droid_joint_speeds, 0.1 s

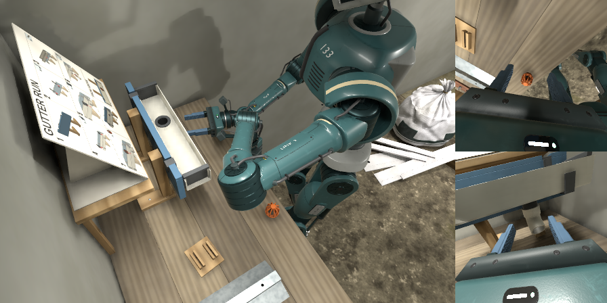R joints 15 12 -56 84 -83 -32 -76, 521 24 148, 93 36 0, 36 -93 0, 68. L joints 85 45 -118 129 -109 79 62, 286 193 149, -7 17 -98, -45 -88 -12, 70. Torso joints 503. Base. Camera 261 772 1043, 9 -59 -80, -99 -16 0

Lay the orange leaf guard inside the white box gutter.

[0.00, 0.00, 0.00, 0.00, 0.00, 0.00, 0.00, 0.39, -0.21, 0.55, -0.34, 0.33, -0.48, -0.24, -0.38, 0.36, 0.000, 0.000, 0.000, 0.00]
